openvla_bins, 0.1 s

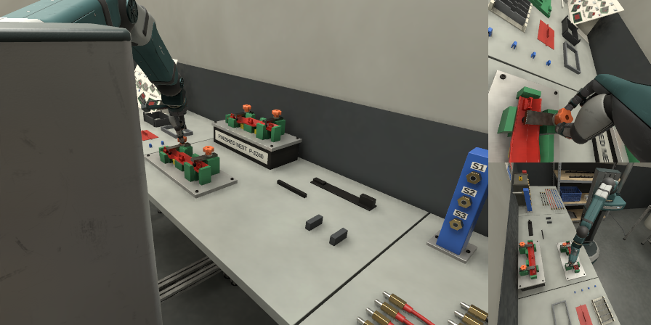R -213 -85 1068, 12 90 43, -11 -41 90, 12, tips 14 28 124, 17 65 125, 6 45 63. Base. Camera 445, 3 -91 -42

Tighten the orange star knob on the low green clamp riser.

128 128 127 127 129 131 0 128 128 128 128 128 128 128 128 128 128 128 128
